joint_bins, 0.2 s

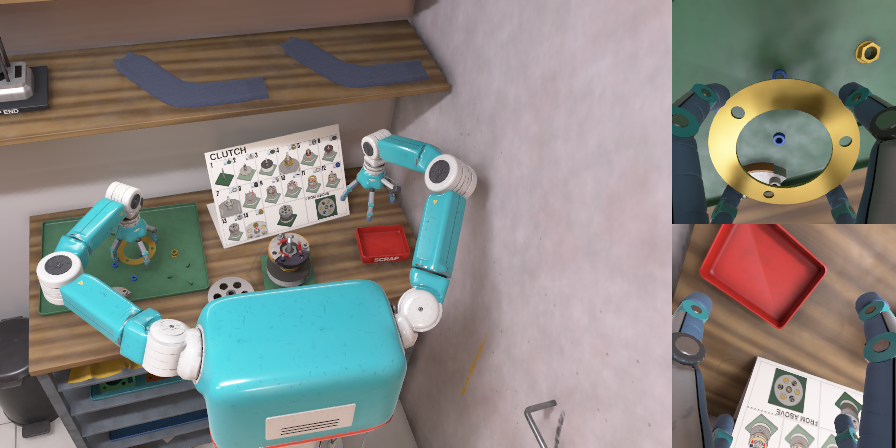R joints 122 53 -133 81 136 -63 -54, 539 -297 192, 0 1 -100, 19 98 1, 126, tips 0 -73 123, 72 0 123, 0 72 123, -72 0 123. L joints 70 65 -67 83 -90 85 -29, 526 372 92, 0 0 -100, 48 -88 0, 105, tips 0 60 124, 59 0 123, 0 -59 124, -59 0 123. Torso joints 412. Base. Camera -672 176 1555, 63 -20 -75, -21 -97 9

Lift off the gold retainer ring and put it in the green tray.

128 128 128 128 128 128 128 255 128 128 128 128 128 128 128 128 128 128 128 128 124 129 128 118 128 125 116 205 128 128 128 128 128 128 128 128 128 128 128 128 128 128 128 128
